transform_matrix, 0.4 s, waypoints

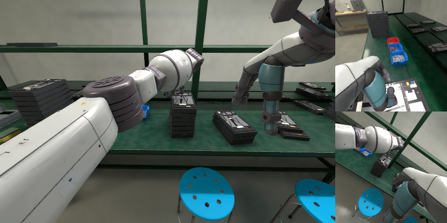R 568 -197 355, 0 0 -100, 100 0 0, 119, tips 21 -13 152, 30 130 154, 6 130 155. L 1044 -23 204, 42 -18 -89, 11 -96 25, 6, tips 25 -37 132, 27 -72 133, 9 -54 91. Camera 269 2 507, 88 2 -47, 2 -100 0
right matrix: 0.000 1.000 0.001 0.568 1.000 0.000 0.000 -0.197 0.000 0.001 -1.000 0.355; gripper: 0.119; thumb: 0.021 -0.013 0.152; index: 0.030 0.130 0.154; middle: 0.006 0.130 0.155
left matrix: 0.903 0.107 0.416 1.044 0.199 -0.963 -0.182 -0.023 0.381 0.247 -0.891 0.204; gripper: 0.006; thumb: 0.025 -0.037 0.132; index: 0.027 -0.072 0.133; middle: 0.009 -0.054 0.091

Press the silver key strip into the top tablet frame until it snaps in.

right matrix: 0.001 1.000 0.001 0.568 1.000 -0.001 -0.001 -0.197 -0.001 0.001 -1.000 0.355
left matrix: 0.903 0.107 0.416 1.044 0.198 -0.963 -0.182 -0.024 0.381 0.247 -0.891 0.202; gripper: 0.001; thumb: 0.024 -0.041 0.132; index: 0.027 -0.073 0.134; middle: 0.009 -0.054 0.092
